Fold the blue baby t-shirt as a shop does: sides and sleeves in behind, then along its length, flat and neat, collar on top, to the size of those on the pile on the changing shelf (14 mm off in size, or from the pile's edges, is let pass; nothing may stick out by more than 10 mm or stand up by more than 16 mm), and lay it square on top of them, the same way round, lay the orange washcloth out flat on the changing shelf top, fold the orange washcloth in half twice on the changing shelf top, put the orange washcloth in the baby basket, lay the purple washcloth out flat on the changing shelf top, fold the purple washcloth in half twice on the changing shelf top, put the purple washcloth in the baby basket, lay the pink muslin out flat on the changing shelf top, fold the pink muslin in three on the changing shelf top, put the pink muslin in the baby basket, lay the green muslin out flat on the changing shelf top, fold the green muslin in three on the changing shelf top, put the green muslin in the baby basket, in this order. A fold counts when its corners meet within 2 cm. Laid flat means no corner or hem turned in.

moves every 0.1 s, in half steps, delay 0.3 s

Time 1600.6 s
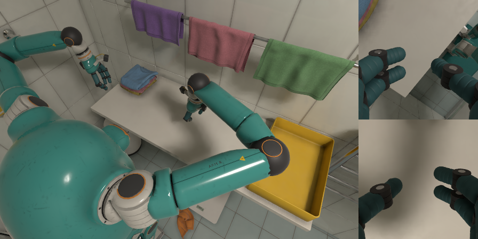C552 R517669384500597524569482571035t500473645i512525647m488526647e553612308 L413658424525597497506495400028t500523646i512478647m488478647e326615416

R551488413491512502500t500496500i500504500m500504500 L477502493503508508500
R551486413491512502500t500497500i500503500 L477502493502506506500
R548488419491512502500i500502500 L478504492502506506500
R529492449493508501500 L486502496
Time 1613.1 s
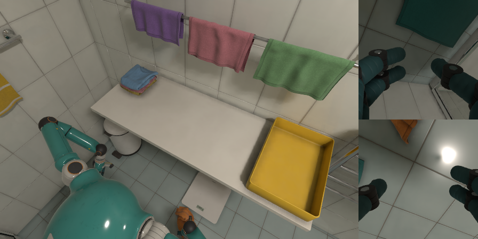C552 R509854299500600500600500497069t500456645i512543647m488543646e541758243 L364816377475590464501464407028t500523646i512478647m488478647e322717409

hold
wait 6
R485514520504486499500t500499500i500501500m500501500
R470526539506474498500t500498500i500502500m500502500
R463530550508468497500i500502500
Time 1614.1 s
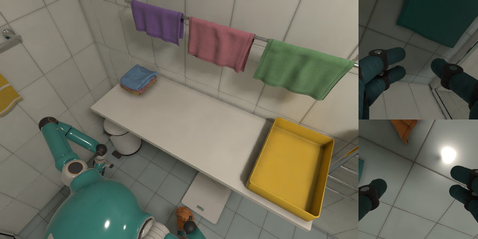C552 R510854299500600500600500497069t500456645i512543647m488543646e541758243 L364816377475590464501464407028t500523646i512478647m488478647e322717409

R465530549508468497500t500497500i500503500m500502500
R465530549507468499500t500498500i500502500m500502500
R465530549507468499500t500498500i500502500m500502500
R465530549509468498500m500502500
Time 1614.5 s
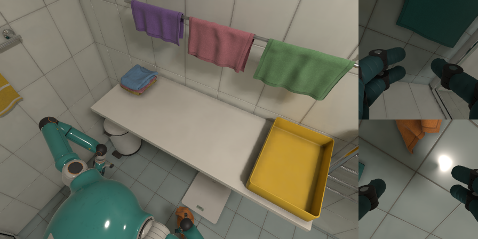C552 R505858306501600503599499512072t500455645i512544647m488544646e538769246 L364817377475590464501464407028t500523646i512478647m488478647e322717409

R465530549509468498500t500498500i500502500m500502500
R466530547506468498500i500502500m500502500
R468528546506470498500
R480516529504480499500
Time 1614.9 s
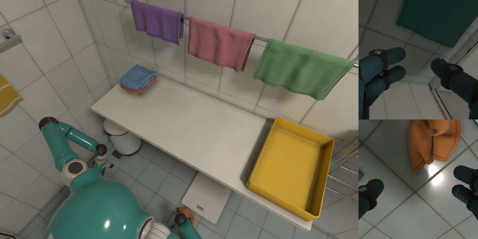C552 R496866318501600510592496538077t500453645i512546647m488546646e533783255 L364817377475590464501464407028t500523646i512478647m488478647e322717409

hold
hold
hold
R512534493498502501500t500501500i500499500m500499500
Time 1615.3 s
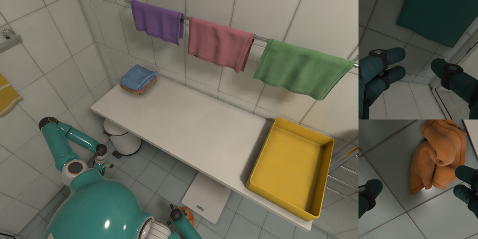C552 R491870326500599513584493554079t500451645i512548647m488548646e531788261 L364817377475590464501464407028t500523646i512478647m488478647e322717409

R523566487496504501500t500503500i500497500m500497500
R526578484494504499500t500504500
R526572487494504499500t500503500i500497500m500497500
R524566488494504499500t500501500
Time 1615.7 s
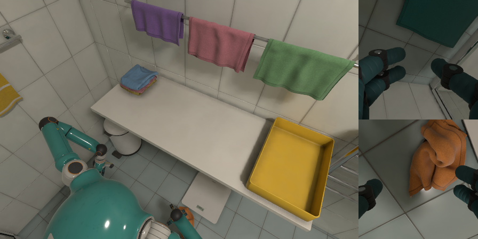C552 R493875325499599512584494553078t500452645i512547647m488547646e530789260 L364817377475590464501464407028t500523646i512478647m488478647e322717409

R520560489494502499500t500505500i500495500m500495500
R512554493494502499500t500501500i500499500m500499500
R509550498494504499500t500506500i500495500m500495500
R504546499t500501500i500499500m500499500
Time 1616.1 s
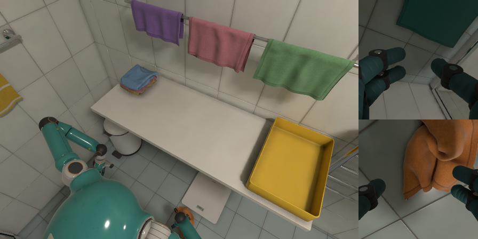C552 R497889322500600508586496551073t500455645i512544647m488545646e528792262 L364817377475590464501464407028t500523646i512478647m488478647e322717409

R502542499t500505500i500496500m500496500
R499538498t500499500i500501500m500501500
R498536501t500498500i500501500m500501500
R500532500i500501500m500501500
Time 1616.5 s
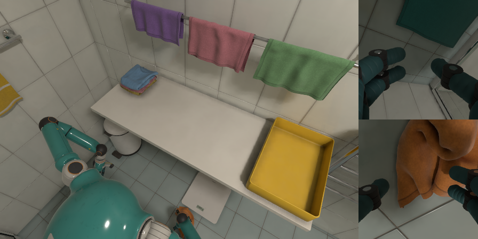C552 R500900321500600504587498550064t500459645i512541647m488541646e524796265 L364817377475590464501464407028t500523646i512478647m488478647e322717409

R500530500
R500526500
R498520501
R500512500
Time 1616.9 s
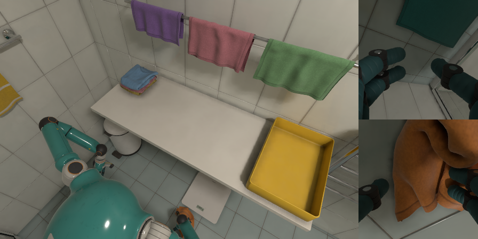C552 R499909321500600504587498550066t500458645i512541647m488541646e520800268 L364817377475590464501464407028t500523646i512478647m488478647e322717409

Ri500501500
Rm500500501
Ri500502500
Rt500504500i500497500m500496501
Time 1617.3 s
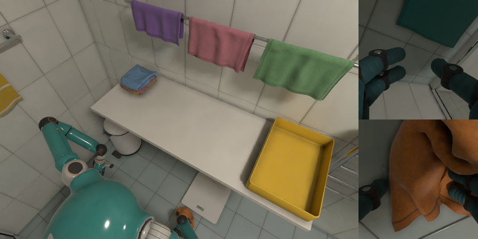C552 R500912321501600505587497550065t500458645i512540646m488541646e519801269 L364817377475590464501464407028t500523646i512478647m488478647e322717409

Rt500505500
Rt500513498i500491499m500490499
Rt500519496i500484498m500484498
Rt500519496i500483498m500482498
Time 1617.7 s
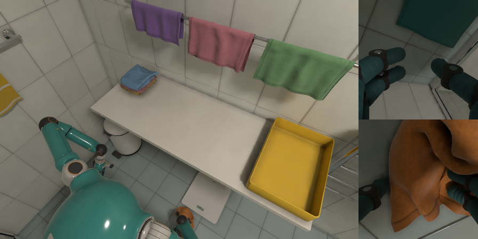C552 R500912321502600505587496550061t500461645i512538646m488539646e519801269 L364817377475590464501464407028t500523646i512478647m488478647e322717409

R493506495498500504500t500515497i500484498m500482498
Rt500507499i500490499m500487499
Rt500501501i500495500m500491500
Rt500498502i500498501m500495501
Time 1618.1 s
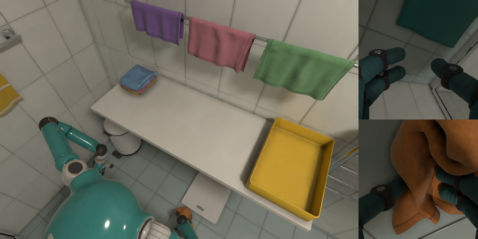C552 R500912322501600505587496550026t500482642i512523645m488527644e519801269 L364817377475590464501464407028t500523646i512478647m488478647e322717409

Rt500497502i500500501
Rt500495502i500503501m500499501
Rt500492502i500507501m500503501
Rt500491502i500508501m500504501
Ri500508501
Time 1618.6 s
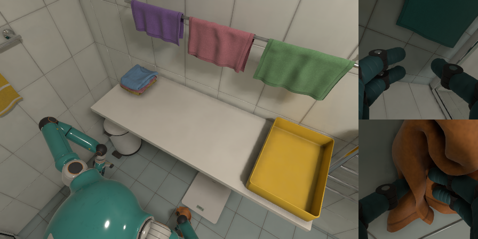C552 R500912322501600505587497550023t500481643i512519645m488523645e519801269 L364817377475590464501464407028t500523646i512478647m488478647e322717409

Ri500507502m500503502
Rt500504500i500499501m500498501
hold
Rt500505500i500496500m500492501
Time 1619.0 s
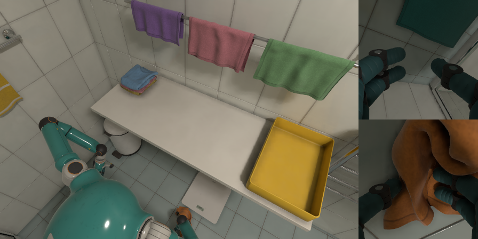C552 R500912321501600505587497550036t500472645i512524646m488526645e519801269 L364817377475590464501464407028t500523646i512478647m488478647e322717409

Rt500505500i500496500m500496501
Rt500507500i500494500m500498501
R496506495t500507498i500495499m500496499
Rt500514495i500489497m500489498
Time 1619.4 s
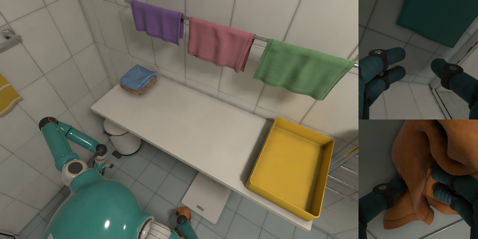C552 R500912322501600505587497550027t500478645i512521646m488523646e519801269 L364817377475590464501464407028t500523646i512478647m488478647e322717409

Rt500517492i500486495m500484496
Ri500488496
Rt500509496i500491497m500487496
Rm500490497
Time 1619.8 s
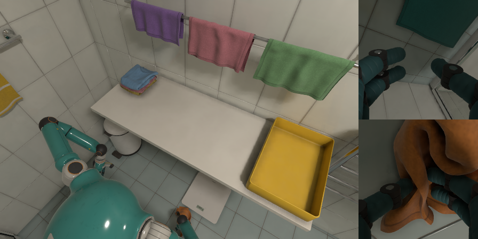C552 R500912322501600505587497550006t500492641i512512644m488518645e519801270 L364817377475590464501464407028t500523646i512478647m488478647e322717409

hold
Rt500509497i500491497m500491498
hold
Rm500490497
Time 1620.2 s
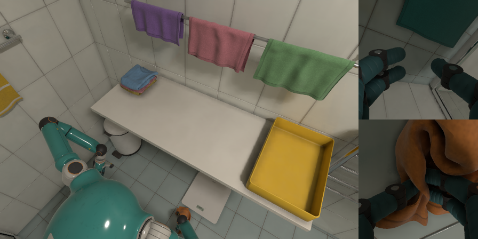C552 R500912322501600504587497550003t500493641i512511644m488514644e519801270 L364817377475590464501464407028t500523646i512478647m488478647e322717409

Rt500510496i500490497m500489497
hold
Ri500489496
Rt500511495m500488496
R498490494i500488496
R498464488
R503444485i500488495
R506434488t500512494m500488496
R504434489i500488495
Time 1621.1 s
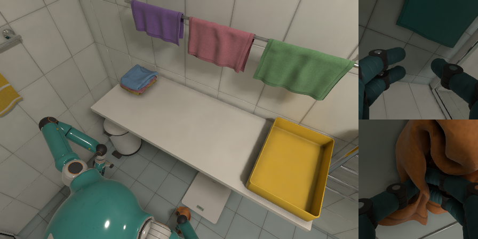C552 R500911321500600504587498550002t500493642i512510645m488513645e519801269 L364817377475590464501464407028t500523646i512478647m488478647e322717409

R503436488
R503436488t500513494
R503436488
R503450490m500488495
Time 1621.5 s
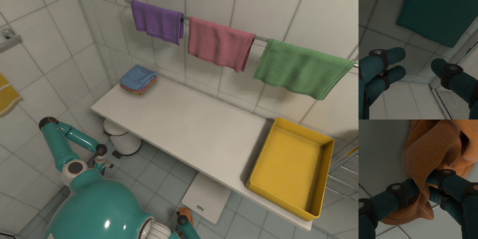C552 R500898319500600504587498550002t500493643i512510645m488513645e526794263 L364817377475590464501464407028t500523646i512478647m488478647e322717409

R502476496
hold
hold
hold
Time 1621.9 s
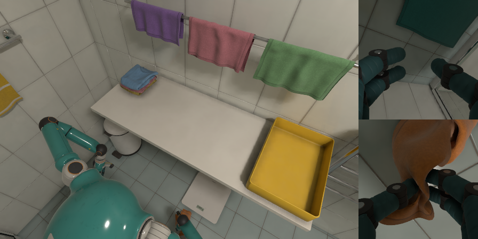C552 R501885316500600504587498549001t500493643i512510646m488513646e531787258 L364817377475590464501464407028t500523646i512478647m488478647e322717409

hold
R507472487498502501500
R513442472498504501500
R517430466497506500500
R515430468497506500500
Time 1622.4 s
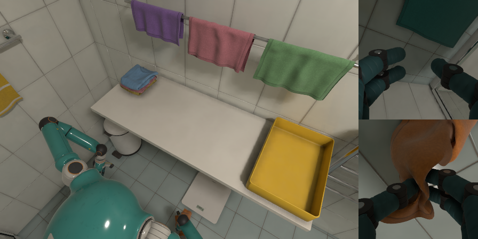C552 R501882315500600504587498549001t500493643i512510646m488513646e533785258 L364817377475590464501464407028t500523646i512478647m488478647e322717409

R515430468497506500500
R515432468498508501500
R515432468498508501500
R515432468497506500500
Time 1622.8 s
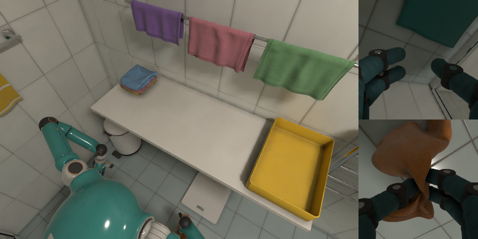C552 R504869309500600502589499546001t500493643i512510646m488513646e537775253 L364817377475590464501464407028t500523646i512478647m488478647e322717409

R516432469497506500500
R516436469498506501500
R509462480
R502486493
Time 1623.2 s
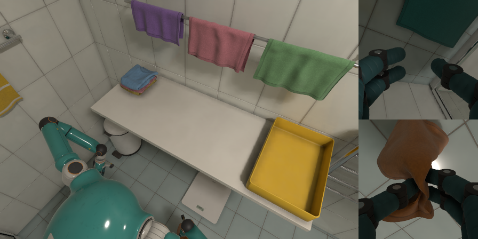C552 R507854302500600501591499541001t500493643i512510646m488513646e543760249 L364817377475590464501464407028t500523646i512478647m488478647e322717409

hold
hold
hold
hold
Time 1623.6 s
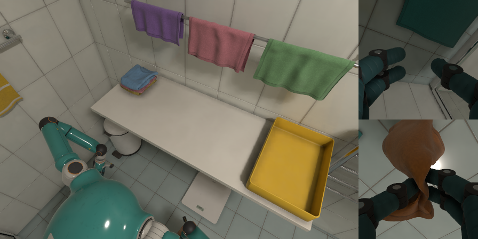C552 R509847298500600501592500539001t500493643i512510646m488513646e546747248 L364817377475590464501464407028t500523646i512478647m488478647e322717409

R500496500 L500496500
R502490499e496494495 L500490500e498492497
R502482499e494488492 L500482500e496484495
R500476500e493482491 L499476498e496478495
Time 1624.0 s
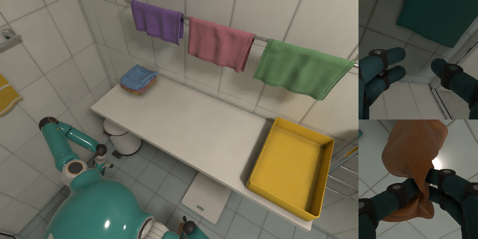C552 R509847298500600501592500539001t500493643i512510646m488513646e546747248 L364816377475590464501464407028t500523646i512478647m488478647e322717409

R501470502e493476491 L500470500e496472495
R501462502e493470491 L498464501e495466494
R500456500e494464492 L498456501e493464491
R500456500e495462494 L500456500e493464491
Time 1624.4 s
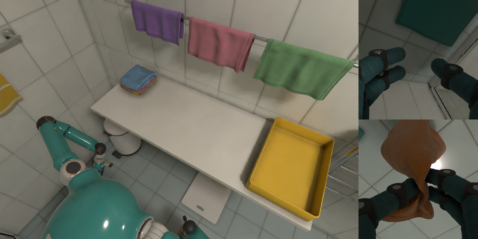C552 R509841298500600501592500539001t500493643i512510646m488513646e545743246 L364811377475590465501464407028t500523646i512478647m488478647e321713408

R500460500e494466492 L500462500e495464494
R501464502502500499500e492470493 L500466500e500464497
R501468502e491474492 L501466502e504462499
R501466502e491472492 L500466500e503462498
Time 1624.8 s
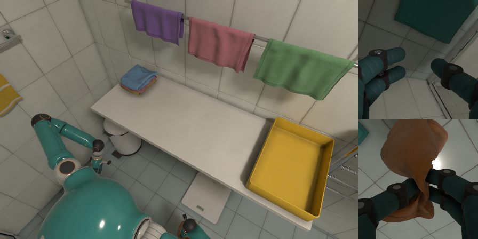C552 R509832298500600501592500539001t500493643i512510646m488513646e543735244 L364802377475590464501464407028t500523646i512478647m488478647e320705406

R500466500e492470493 L500466500e503460498
R500466500e492472493 L500466500502500499500e504460499
R500462500e491470492 L500464500e504456499
R500460500e491466492 L500460500e507452499
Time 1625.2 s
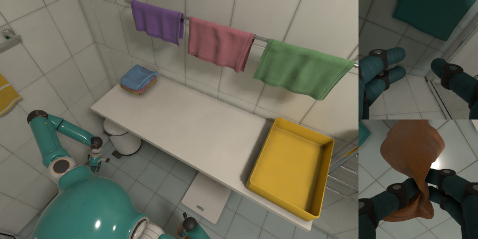C552 R509825299500600501592499539001t500493643i512510646m488513646e542730243 L364795377475590464501463407028t500523646i512478647m488478647e320699406

R500458500e491464492 L501458502e508448501
R500456500e491464492 L501456502e510446500
R500456500e492462493 L500456500e507448499
R500458500e493464495 L500458500e509450498
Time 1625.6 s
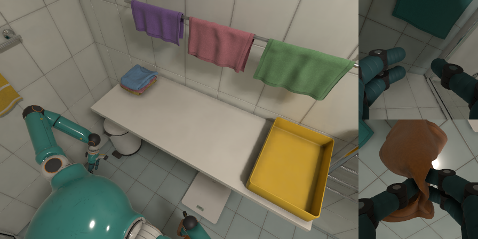C552 R509817299500600501592499539001t500493643i512510646m488513646e540723241 L364787377475590465501464407028t500523646i512478647m488478647e321689405

R500462500e493466495 L500462500e507454499
R500462500e493466495 L501462502e506454498
R500460500e493466495 L499462498e507452499
R500462500e495466497 L500460500e507452499
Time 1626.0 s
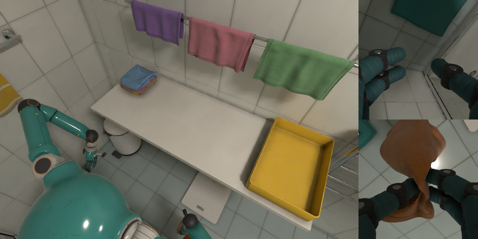C552 R509807299500600501592499539001t500493643i512510646m488513646e538713239 L365777377476590465501464407028t500523646i512478647m488478647e323675405

R500462500e495466497 L498460501e506454498
R501460502e495466497 L498462501e507454499
R500460500e495466497 L500462500e509454498
R500462500e496464498 L500460500e507456499
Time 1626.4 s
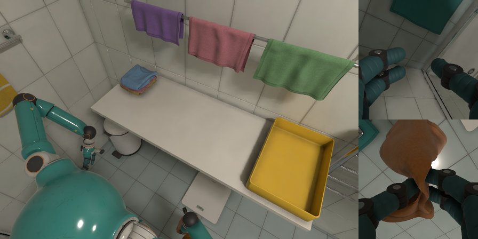C552 R509798299500600501592499539001t500493643i512510646m488513646e537705238 L364768377475590465501464407028t500523646i512478647m488478647e324665404

R500458500e498462497 L500456500e506452498
R500460500e498466497 L500462500e508456501
R500462500e498468497 L501464502e506460498
R500466500e496470498 L500466500e503464498
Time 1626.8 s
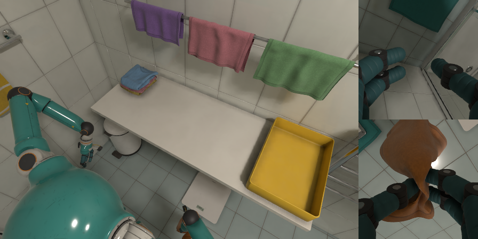C552 R509790299500600501592499539001t500493643i512510646m488513646e536697237 L364760377475590465501464407028t500523646i512478647m488478647e325655404

R501464502e496468498 L500464500e506458498
R500464500e496466498 L500462500e510454500
R500458500e496462498 L501458502e509450498
R500456500e498460497 L500456500e509448498
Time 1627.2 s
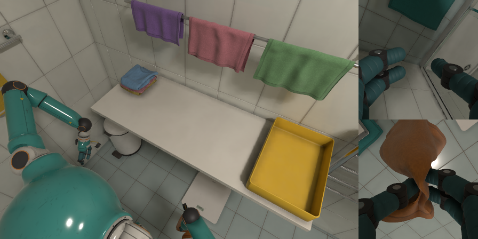C552 R509783299500600501592499539001t500493643i512510646m488513646e536692237 L364753377476590465501464407028t500523646i512478647m488478647e326649403

R500456500e498462497 L500456500e508450497
R500460500e496464498 L500460500e509452498
R501458502e496462498 L500458500e510450497
R501458502e496462498 L498458501e513446497
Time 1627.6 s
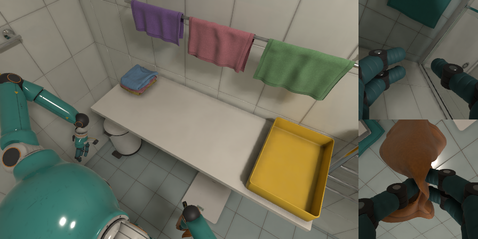C552 R509774299500600501592499539001t500493643i512510646m488513646e535684236 L364744377476590465501464407028t500523646i512478647m488478647e328638403

R500458500e495462497 L501460502e516446498
R500460500e493462495 L500460500e517446496
R500456500502500499500e493460495 L500456500e516442495
R500458500e493462495 L500458500e516444495
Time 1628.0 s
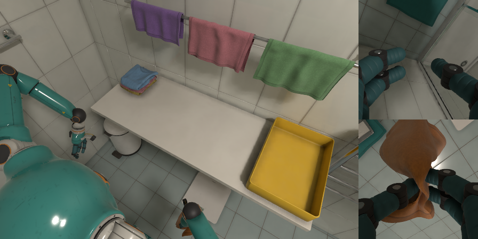C552 R510765299500600501592499539001t500493643i512510646m488513646e534676236 L364735378476590465501464407028t500523646i512478647m488478647e330627402

R500460500e492466496 L500462500e518448493
R501462502e492466496 L500462500e518450493
R500464500e490466497 L499462498e519450492
R497466500e488468497 L500466500e524450491
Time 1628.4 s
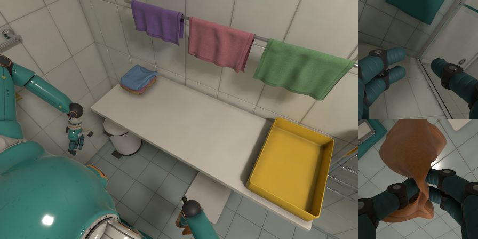C552 R510755299501600502592499539001t500493643i512510646m488513646e532666234 L365725378476590465501464407028t500523646i512478647m488478647e335612401

R498474497498500501500e483474495 L499474498e529456492
R498482497e486482496 L499482498e522468493
R498490497e493488498 L499488498498500501500e512482496
R498496497498500501500e497496500 Le504494499
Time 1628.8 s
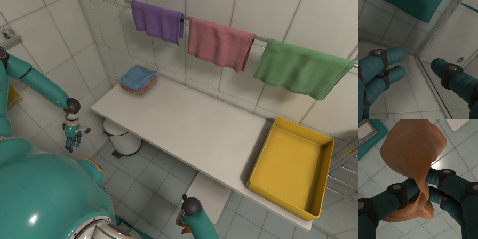C552 R509748299500600501592499539001t500493643i512510646m488513646e530659233 L364718378475590465501464407028t500523646i512478647m488478647e340602399

R500496500e500498500 L500496500
L500498500
hold
hold
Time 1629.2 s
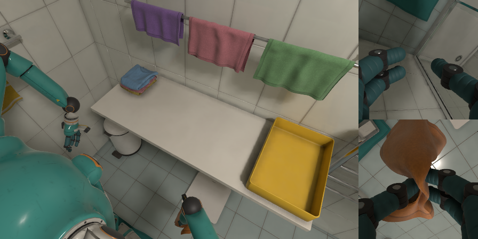C552 R509747298500600500592500539001t500493643i512510646m488513646e528658233 L364717377475590464501463407028t500523646i512478647m488478647e342600398

hold
hold
hold
hold
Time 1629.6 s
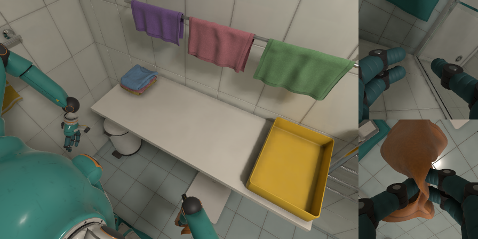C552 R509747298500600500592500539001t500493643i512510646m488513646e529658233 L364717377475590464501463407028t500523646i512478647m488478647e341600398

hold
R503464500502498499500 L505468506508500494500
R504428499502494499500 L507438512514500486500
R504412499504492499500 L510428513518498483500
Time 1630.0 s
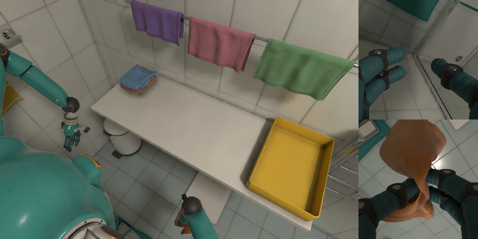C552 R509747298500600500592500539001t500493643i512510646m488513646e529658233 L364717377475590464501463407028t500523646i512478647m488478647e341600398

R503416500504492499500 L510432513516498485500
R505414503503492500500 L514434514516500485500
R505414503503492500500 L514438514518500483500
R505414503503492500500 L514440514519498485500
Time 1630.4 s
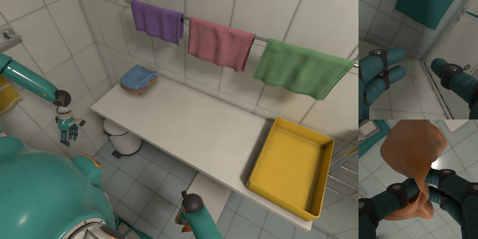C552 R510733298501600503590498543001t500493643i512510646m488513646e531649231 L366705379484595473499473404028t500523646i512478647m488478647e329594392

R504414505502492499500 L514442514517498486500e414578466
R506412508503492498500 L515446516516500485500e439576472
R506412508504492499500 L518448516518500483500
R506414508503492500500 L518454516518498483500
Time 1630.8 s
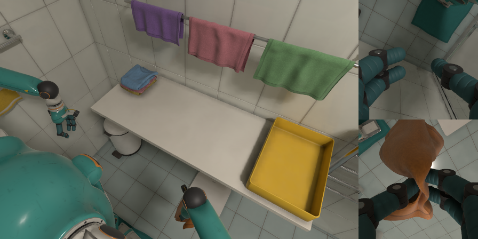C552 R511712299501600505587497549001t500493643i512510646m488512646e532630229 L370690383498599487497487401028t500523646i512478647m488478647e302606381

R506414508503492500500i500487495 L517458515516498485500
R505410509506492498500m500488495 L519460518510498490500
R503404510509490498500 L521462519502496493500
R501400514510490497500 L523464520499496493500
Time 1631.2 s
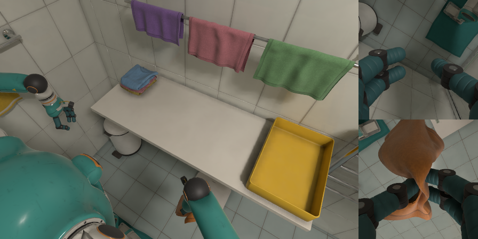C552 R512693301501600508584495554001t500493643i512510646m488512645e530615227 L374680387510600500497500400028t500523646i512478647m488478647e294618377

R500396516510490497500m500488495 L526466520499496493500
R495394519510488497500 L528468519499496493500
R495392522510488497500 L529468520498496494500
R493396526510490500500 L531470519498496494500
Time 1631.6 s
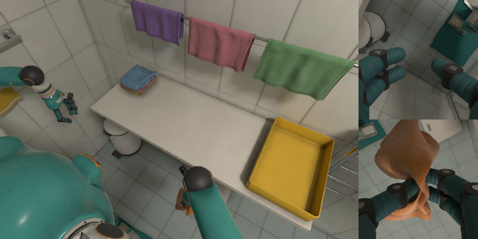C552 R512675303503599514581489558001t500493643i512509646m488512645e525601224 L378673390515599501499501400028t500523646i512478647m488478647e296616378

R492402529510490500500t500513493 L531474519499496493500
R491412530510488497500 L532476518499496493500
R491422533510488497500e565584563 L532478518499494493500
R492436537510490497500t500513494 L534482517499494493500
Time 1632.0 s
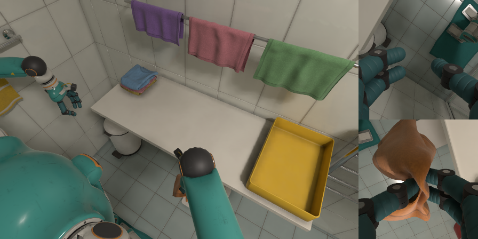C552 R511652309503598522576483563001t500493643i512509646m488512645e520594222 L385666395519598500502500400028t500523646i512478647m488478647e300609380

R491450540509490495500i500487494 L534488517499496493500
R488464546508490497500 L534490514498496494500
R485472555508490497500m500488495 L533490509497494492500
R482476568508490497500 L537492508497494490500
